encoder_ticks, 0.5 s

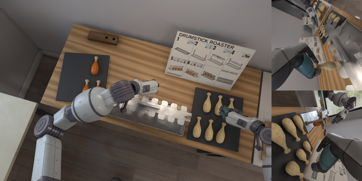R joints 77 72 -65 92 121 -44 -108, 757 -420 139, 65 5 -76, -6 100 2, 32, tips 21 22 153, 22 94 155, 9 55 92. L joints 70 32 -43 111 48 -75 -29, 751 46 222, 53 16 -84, -27 96 1, 8, tips 22 -38 153, 24 -77 155, 9 -55 80. Torso joints 506. Base. Camera 418 12 1216, 27 8 -96, 28 -96 0
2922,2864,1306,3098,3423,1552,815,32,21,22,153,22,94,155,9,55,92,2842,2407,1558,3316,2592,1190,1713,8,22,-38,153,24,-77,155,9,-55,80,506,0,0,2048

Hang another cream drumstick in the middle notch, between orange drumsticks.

2951,2802,1275,2944,3416,1421,832,32,21,22,153,22,94,154,9,54,92,2752,2495,1578,3395,2531,1239,1740,0,23,-50,150,26,-66,152,9,-55,79,507,0,0,2048
